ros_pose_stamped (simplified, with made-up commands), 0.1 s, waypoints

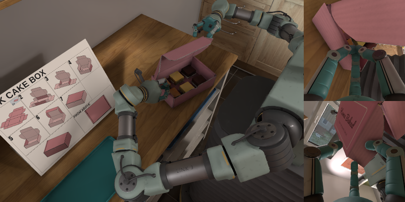R 456 -219 1026, -15 99 -8, -97 -16 -20, 55, tips 0 -36 147, 30 16 146, -31 18 147. L 455 58 940, -9 -86 -49, -6 -49 87, 0, tips 0 9 148, 5 1 146, -5 1 146. Base. Camera 103 619 1686, 37 -50 -78, -79 -61 1
right_pose: {position: {x: 0.4558, y: -0.2194, z: 1.0260}, orientation: {x: -0.602, y: 0.423, z: 0.467, w: 0.491}}
right_gripper: {position: 0.0546}
right_thumb: {thumb_x: 0.0000, thumb_y: -0.0357, thumb_z: 0.1469}
right_index: {index_x: 0.0299, index_y: 0.0165, index_z: 0.1462}
right_middle: {middle_x: -0.0311, middle_y: 0.0180, middle_z: 0.1470}
left_pose: {position: {x: 0.4551, y: 0.0577, z: 0.9404}, orientation: {x: 0.863, y: -0.049, z: -0.025, w: 0.502}}
left_gripper: {position: 0.0000}
left_thumb: {thumb_x: 0.0000, thumb_y: 0.0094, thumb_z: 0.1476}
left_index: {index_x: 0.0051, index_y: 0.0014, index_z: 0.1462}
left_middle: {middle_x: -0.0052, middle_y: 0.0008, middle_z: 0.1457}
base: {forward: 0.0000, left: 0.0000, turn_left: 0.000}

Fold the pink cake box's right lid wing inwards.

right_pose: {position: {x: 0.4483, y: -0.2108, z: 1.0236}, orientation: {x: -0.595, y: 0.427, z: 0.472, w: 0.490}}
right_gripper: {position: 0.0560}
right_thumb: {thumb_x: 0.0000, thumb_y: -0.0365, thumb_z: 0.1466}
right_index: {index_x: 0.0317, index_y: 0.0198, index_z: 0.1473}
right_middle: {middle_x: -0.0312, middle_y: 0.0181, middle_z: 0.1470}
left_pose: {position: {x: 0.4546, y: 0.0582, z: 0.9333}, orientation: {x: 0.865, y: -0.047, z: -0.027, w: 0.498}}
left_gripper: {position: 0.0311}
left_thumb: {thumb_x: 0.0000, thumb_y: -0.0169, thumb_z: 0.1307}
left_index: {index_x: -0.0244, index_y: 0.0139, index_z: 0.1216}
left_middle: {middle_x: 0.0228, middle_y: 0.0130, middle_z: 0.1222}
base: {forward: 0.0006, left: 0.0000, turn_left: 0.000}
